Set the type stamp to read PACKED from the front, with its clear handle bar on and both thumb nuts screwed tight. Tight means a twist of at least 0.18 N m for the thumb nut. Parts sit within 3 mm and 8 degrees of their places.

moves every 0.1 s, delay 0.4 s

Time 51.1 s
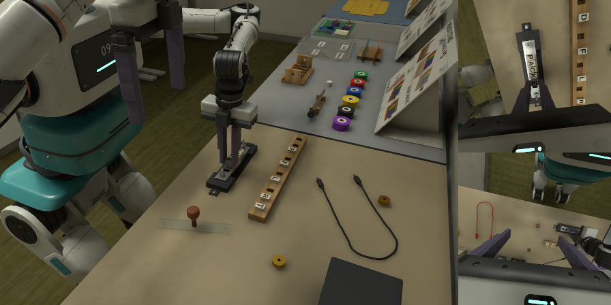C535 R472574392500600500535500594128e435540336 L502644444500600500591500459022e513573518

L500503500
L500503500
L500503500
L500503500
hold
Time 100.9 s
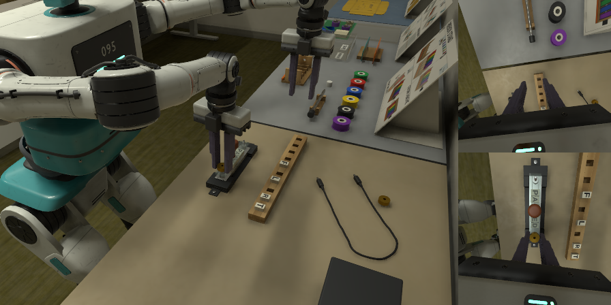C535 R497642434500600501583500444025e466558368 L553616487500600500591500459045e505563542

R500500500500505500500
hold
hold
R500500500500508501500
R500500500500523501500
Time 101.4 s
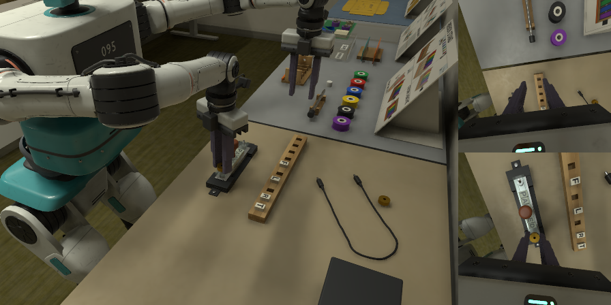C535 R497642434500600501567500426025e466557368 L553616487500600500591500459045e505563542

R500500499500533500500
R500500499500535500500
R500500499500535500500
R500500500500535500500
R500500500500536500500
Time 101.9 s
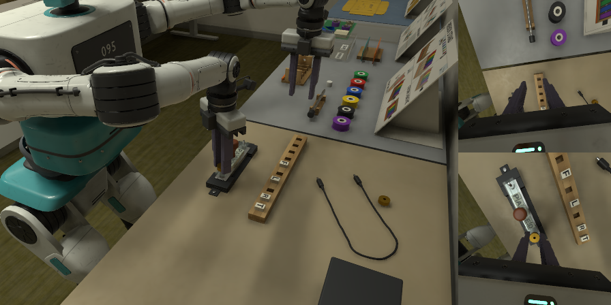C535 R497642434499600501554501416025e466557368 L553616487500600500591500459045e505563542

R500500500500536500500
R500500500500535500500
R500500500500535500500
R500500500500536500500
R500500500500536500500
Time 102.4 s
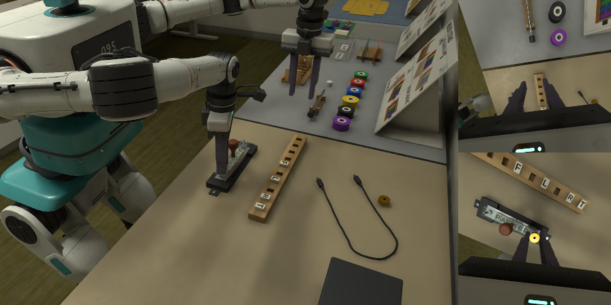C535 R497642434500600501482501402025e465555369 L553616487500600500591500459045e505563542

R500500500500535500500
R500500500500535500500
R500500500500535501500
R500500500500535501500
R500500500500536500500
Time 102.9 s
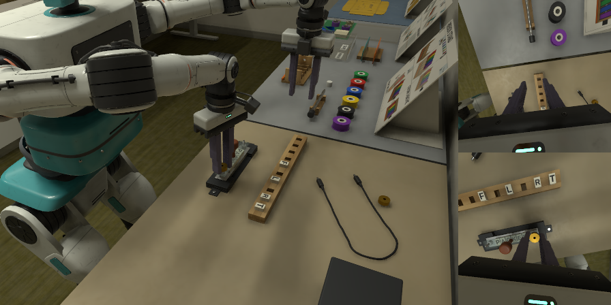C535 R497642434500600501425501434025e465553369 L553616487500600500591500459045e505563542

R500500500500536500500
R499500500500527500500
R500500500500513500500
R500500500
hold
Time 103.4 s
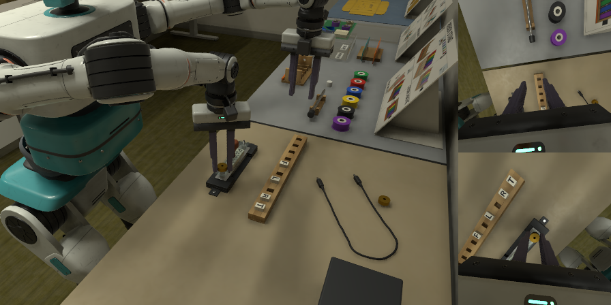C535 R497642434500600500400500496025e465550370 L553616487500600500591500459045e505563542

hold
R500500500500500500514
hold
hold
hold
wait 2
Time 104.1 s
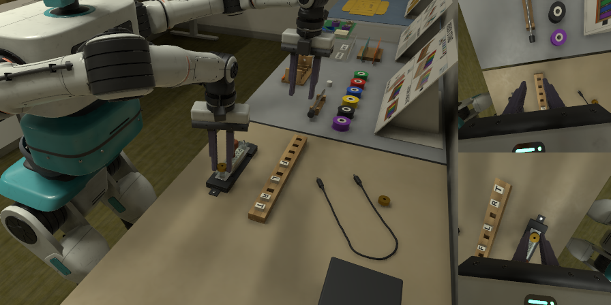C535 R497642434500600500401500514025e464548371 L553616487500600500591500459045e505563542

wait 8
R500500500500493500500
R500500500500481500500
R500500500500473500500
R500500500500470500500
R500500501500469500500
R500500501500469500500
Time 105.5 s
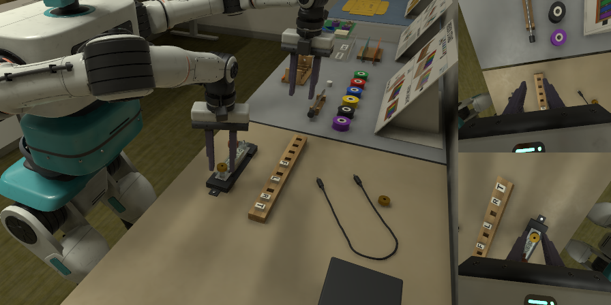C535 R497642434500600500400500506039e464549371 L553616487500600500591500459045e505563542

R500500500500470500500
R500500500500470500500
R500500500500470500500
R500500500500470499500
R500500500500470499500
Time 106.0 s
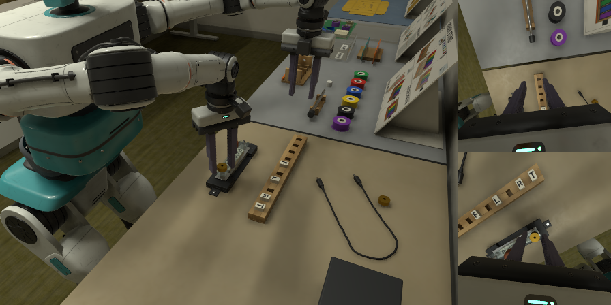C535 R497642435500600501413500451039e465552370 L553616487500600500591500459045e505563542

R499500500500470500500
R500501500500470500500
R500501500500469500500
R500500500500469500500
R500499500500470500500
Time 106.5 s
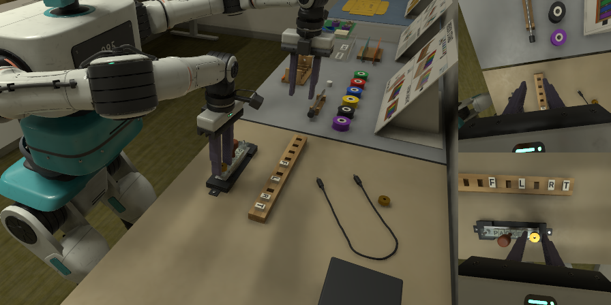C535 R497642435501600501449501414039e465554369 L553616487500600500591500459045e505563542

R500500500500470500500
R500500500500470500500
R501500500500470500500
R501500500500470500500
R500500500500470500500
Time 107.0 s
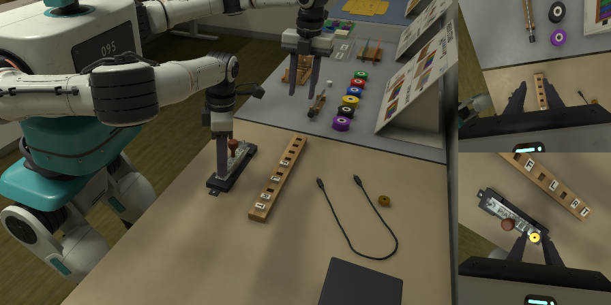C535 R497642434500600501505501400039e465557368 L553616487500600500591500459045e505563542

R500500500500470500500
R500500500501470500500
R500500500501470500500
R500500499500469500500
R500500500499469500500
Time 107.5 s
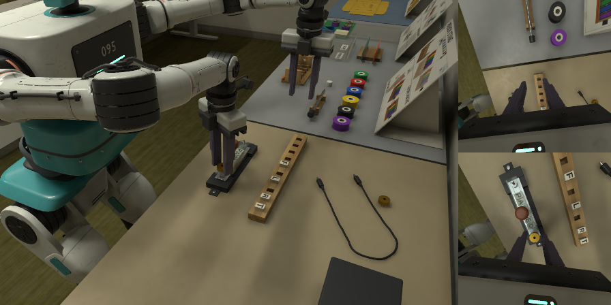C535 R497642434500600500563501423039e466559368 L553616487500600500591500459045e505563542

R500500500500470500500
R500500500500477500500
R500500500500489500500
hold
hold
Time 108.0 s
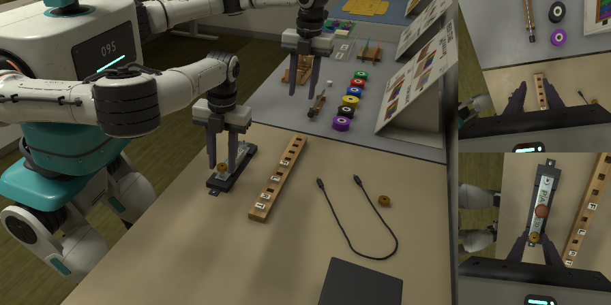C535 R497642434499600500596501471039e466561367 L553616487500600500591500459045e505563542

hold
R499500500
hold
R500500500
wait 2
R500500500500500500497
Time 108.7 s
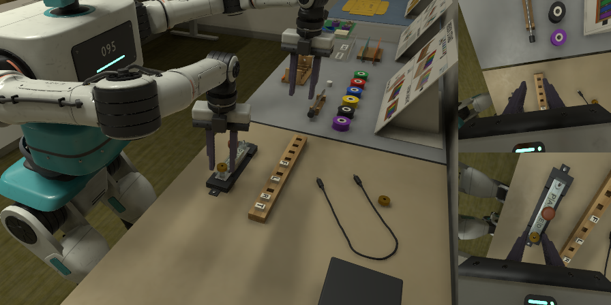C535 R497642434499600500599501486039e466561367 L553616487500600500591500459045e505563542

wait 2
R500500500500500500497
hold
R500500500500500500497
hold
R500500500500500500497
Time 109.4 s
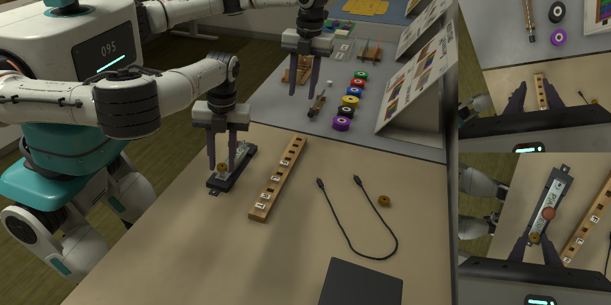C535 R497642434499600500599501486036e466561367 L553616487500600500591500459045e505563542

hold
R500500500500500500497
hold
R500500500500500500497
hold
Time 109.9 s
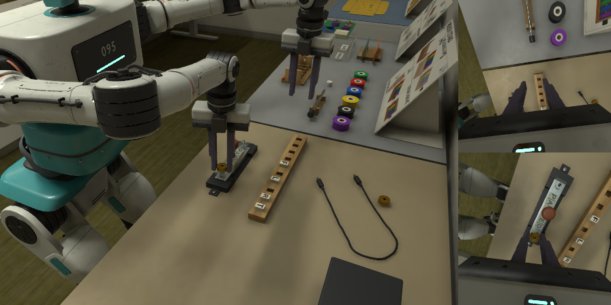C535 R497642434499600500599501486027e466561367 L553616487500600500591500459045e505563542

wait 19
R500500500500509500500
R500500500500525500500
R500500500500536500500
R500500500500539500500
R500500500500539500497
R500500500500539500500
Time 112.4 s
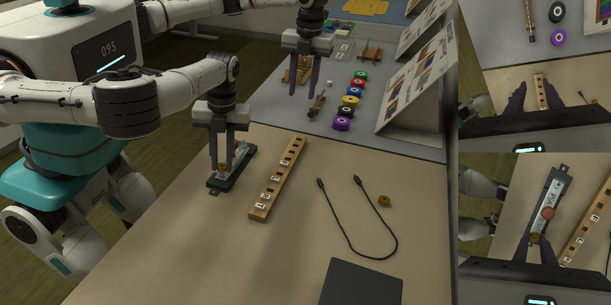C535 R497642434499600500599501484025e466561367 L553616487500600500591500459045e505563542

R500500500500539500500
R500500500500539500500
R500500500500539500500
R500500500500539501500
R500500500500539501500
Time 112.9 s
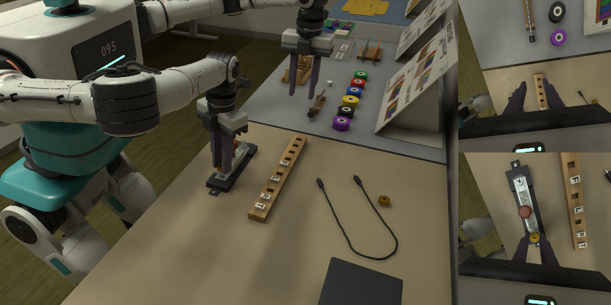C535 R497642434500600501561501421025e466560367 L553616487500600500591500459045e505563542

R500500501500539500500
R500500500500539500500
R500500500500539500500
R500500500500539500500
R500500500499539500500
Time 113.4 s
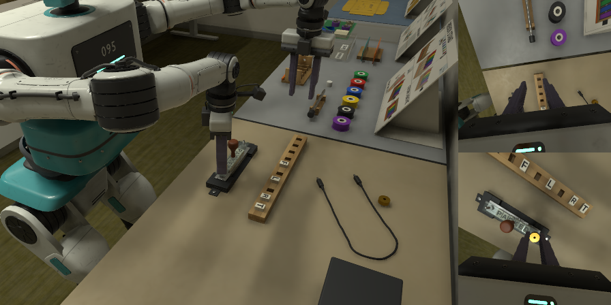C535 R497642435499600501491501400025e466558367 L553616487500600500591500459045e505563542

R500500500500539501500
R500500500500540500500
R500500500500540500500
R500500500500539500500
R500500500500539501500
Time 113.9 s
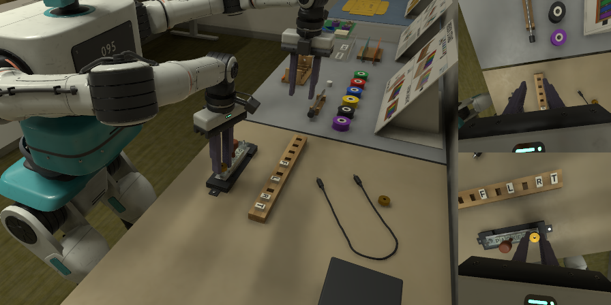C535 R497642435501600501426501433025e465556368 L553616487500600500591500459045e505563542

R500500500500530501500
R500500500500514500500
hold
hold
R500500500500500500514
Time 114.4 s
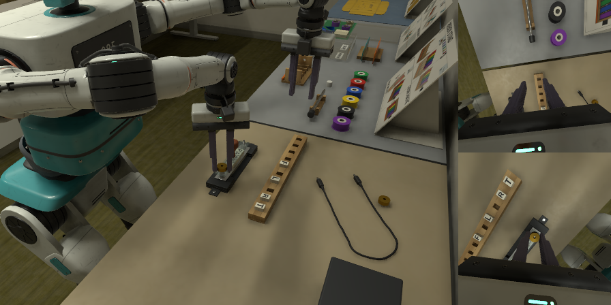C535 R497642435501600501400501494025e465554369 L553616487500600500591500459045e505563542

hold
hold
hold
hold
hold
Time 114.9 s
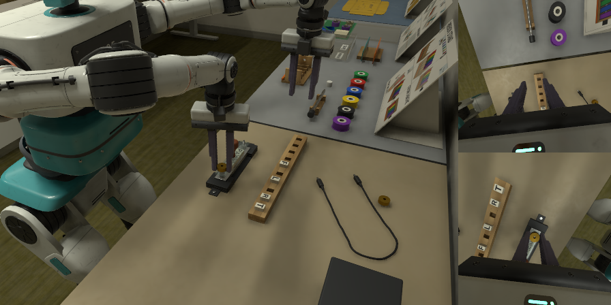C535 R497642435501600501401501515026e465553369 L553616487500600500591500459045e505563542

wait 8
R500500500500493500500
R500500500500481500500
R500500500500472500500
R500500500500470500500
R500500500500470500500
R500500500500470500500
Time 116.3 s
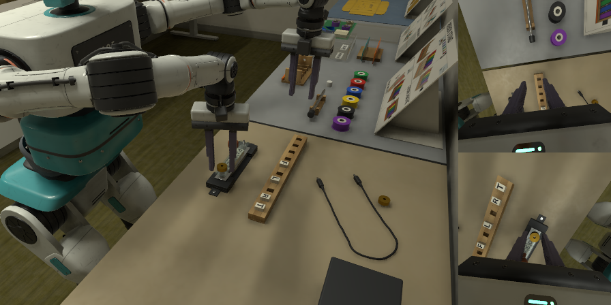C535 R497642435501600501400501506039e465553369 L553616487500600500591500459045e505563542

R500500500500470500500
R500500500500470500500
R500500500500469500500
R500500500500469500500
R500500500501470499500
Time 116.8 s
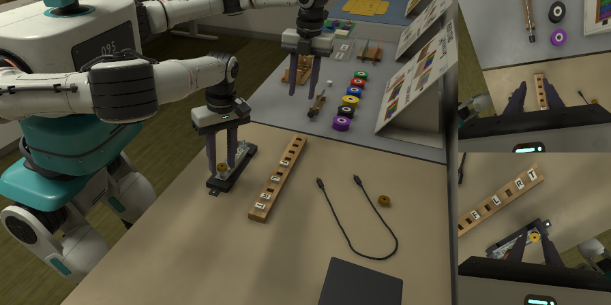C535 R497642435500600501410500456039e465556368 L553616487500600500591500459045e505563542

R500500500501470499500
R500500499500470500500
R500500500499470500500
R500500501500470500500
R500500500500470500500
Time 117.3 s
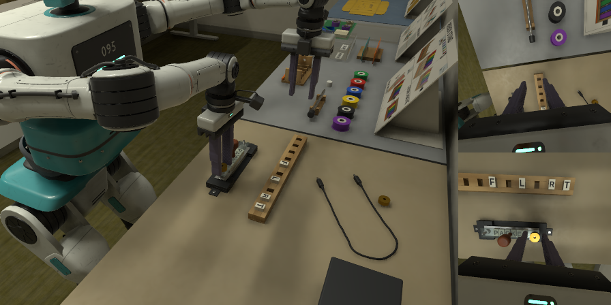C535 R497642435500600501449501414039e465558367 L553616487500600500591500459045e505563542

R500500499500470500500
R500500500500469500500
R500500500500469500500
R500501500500470500500
R500500500500470500500
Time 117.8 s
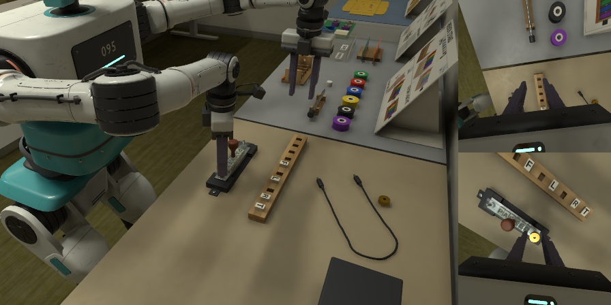C535 R497642435499600501504501400039e466560367 L553616487500600500591500459045e505563542

R500500500501470500500
R500500500501470500500
R499500500500470500500
R500500500500470500500
R500500500500470500500
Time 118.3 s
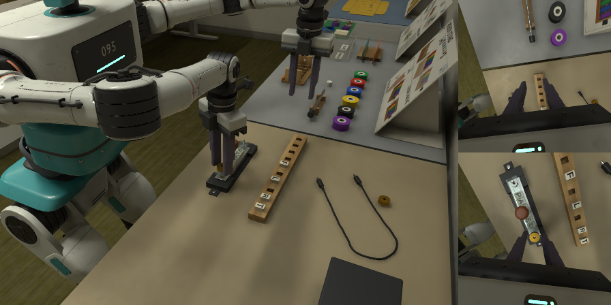C535 R497642434499600501564501423039e466562367 L553616487500600500591500459045e505563542

R500500500500470499500
R500500500500476499500
R501500500500489500500
hold
hold
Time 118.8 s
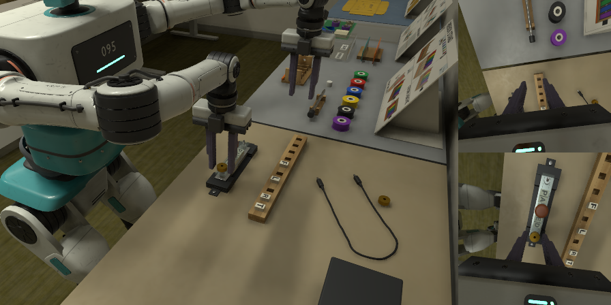C535 R497642434499600500595501470039e466563367 L553616487500600500591500459045e505563542

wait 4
R500500500500500500497
hold
hold
R500500500500500500497
hold
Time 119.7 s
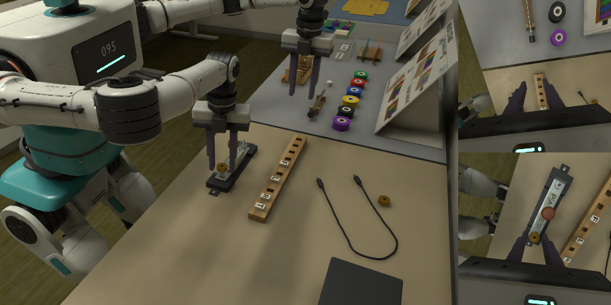C535 R497642434499600500599501485039e466564367 L553616487500600500591500459045e505563542

R500500500500500500497
hold
R500500500500500500497
hold
R500500500500500500497
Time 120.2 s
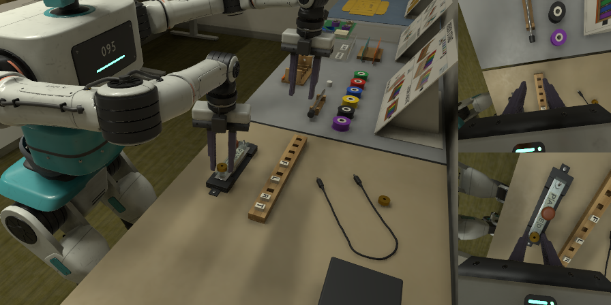C535 R497642434499600500599501485030e466564367 L553616487500600500591500459045e505563542

hold
R500500500500500500497
hold
hold
hold
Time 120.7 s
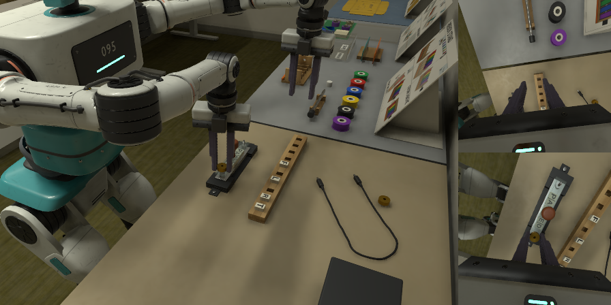C535 R497642434499600500599501485025e466564367 L553616487500600500591500459045e505563542

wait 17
R500500500500509500500
R499500500500525500500
R499500500500535500500
R500500500500538500500
R500500500500539501500
R500500500500540501500
R500500500500539500500
R500500500500539500497
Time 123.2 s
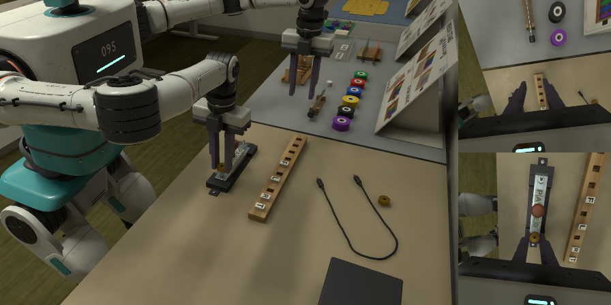C535 R497642434499600501586501449025e466563367 L553616487500600500591500459045e505563542

R500500500500539500500
R500500500500539500500
R500500500500539500500
R500500500500539500500
R500500500500539500500
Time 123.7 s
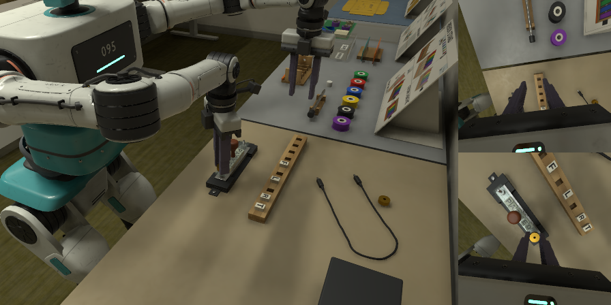C535 R497642434499600501528501404025e466562367 L553616487500600500591500459045e505563542

R500500500500539500500
R500500500500539501500
R500500500500540501500
R500500500500540500500
R500500500500539500500
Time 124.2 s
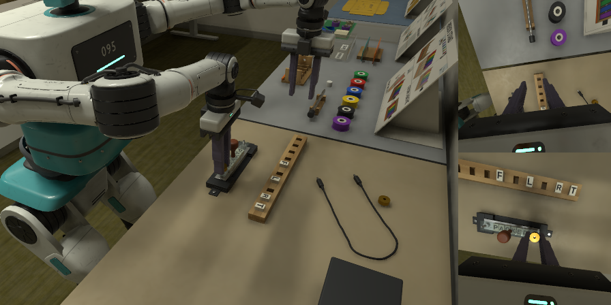C535 R497642435500600501455501411025e466561367 L553616487500600500591500459045e505563542

R500500500500539500500
R500500500499539500500
R500500500499539500500
R500500500500530501500
R500500500501514500500
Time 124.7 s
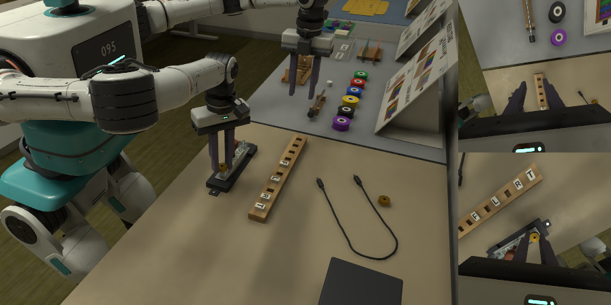C535 R497642435501600501409501459025e465559367 L553616487500600500591500459045e505563542

hold
R500500500500500500500
hold
R500500500500500500515
hold
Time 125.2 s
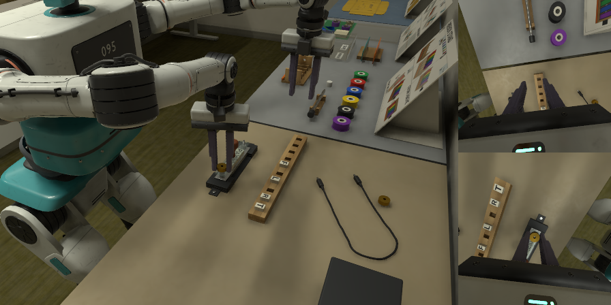C535 R497642435501600501401501515025e465557367 L553616487500600500591500459045e505563542

hold
hold
hold
hold
hold
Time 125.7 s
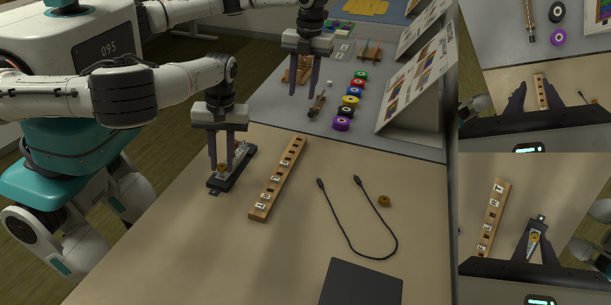C535 R497642435501600501401501515039e465557367 L553616487500600500591500459045e505563542

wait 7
R500500500500493500500
R500500500500481500500
R500500500500472500500
R500500500500470500500
R500500500500470500500
R500500500500470500500
R500500500500470500500
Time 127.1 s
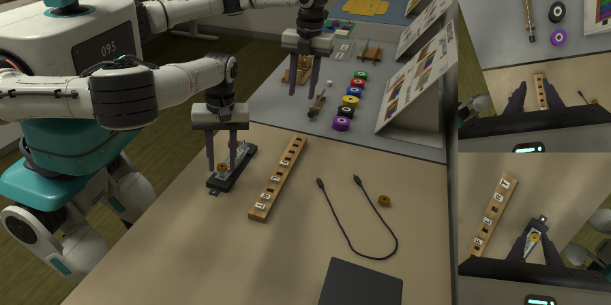C535 R497642435501600501400501495040e465558367 L553616487500600500591500459045e505563542

R500500501500469499500
R500500501501469499500
R500500500500470500500
R500500499500470500500
R500500500500470500500
